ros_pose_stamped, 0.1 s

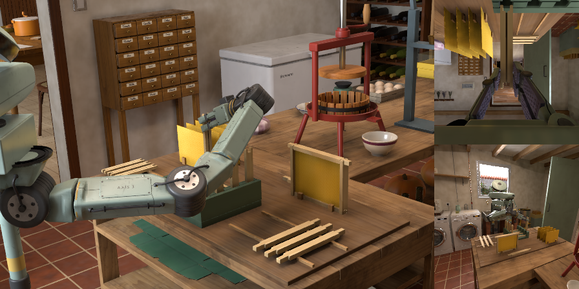R 600 511 1052, -61 66 -43, -74 -68 1, 23. Base. Camera 782 -1308 1583, -8 95 -31, 100 7 -5
pose: {position: {x: 0.5995, y: 0.5109, z: 1.0521}, orientation: {x: -0.773, y: 0.342, z: 0.490, w: 0.212}}
gripper: {position: 0.0231}
base: {forward: 0.0000, left: 0.0000, turn_left: 0.000}

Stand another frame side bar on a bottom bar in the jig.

pose: {position: {x: 0.5995, y: 0.5109, z: 1.0501}, orientation: {x: -0.771, y: 0.342, z: 0.494, w: 0.211}}
gripper: {position: 0.0002}
base: {forward: -0.0002, left: 0.0002, turn_left: 0.000}
